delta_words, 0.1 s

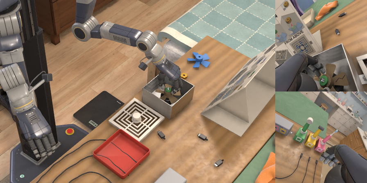R -264 1161 861, 0 100 0, 61 0 -79, 62, tips 14 8 125, 21 85 125, 4 86 125, -12 86 122, -28 88 109. L 163 1390 1320, 0 100 0, -92 0 40, 33, tips 15 -23 124, 23 -71 126, 6 -71 125, -10 -41 66, -21 -39 60. Base. Camera 1465, 2 73 68, 100 -2 0

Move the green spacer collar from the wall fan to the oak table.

R right 0 open 1t500500500i500500500m500500500r500500500 L right 0 tipaway 0 close 8t500496500i500505500m500504500r500500499l500500500 B500500500
